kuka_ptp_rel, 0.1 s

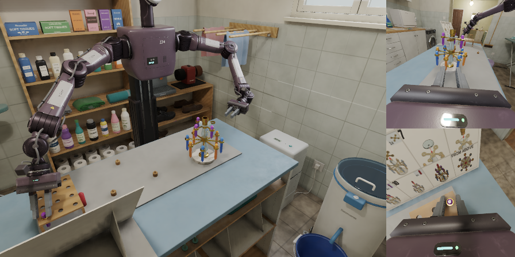R joints 79 56 -116 26 -29 21 107, 611 -717 929, 52 -23 -82, -40 -92 0, 25. L joints 71 62 -114 82 21 52 -109, 536 188 976, 25 -95 -17, -97 -25 0, 25. Torso joints 791. Base. Camera 1290 -660 1521, -68 54 -49, 62 79 1

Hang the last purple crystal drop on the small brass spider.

R: GRIP(6.8)
